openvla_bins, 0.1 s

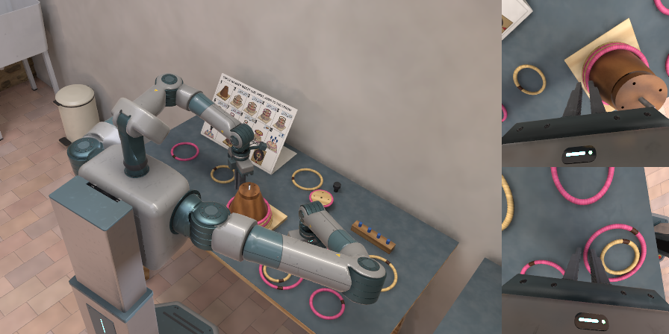R 183 340 1709, -4 74 67, -96 14 -22, 21. L -44 83 1866, -4 74 67, 43 62 -66, 17. Base. Camera 1410, 4 -74 -67

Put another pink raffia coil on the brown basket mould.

128 129 129 128 128 128 43 128 124 124 128 128 128 33 128 128 128
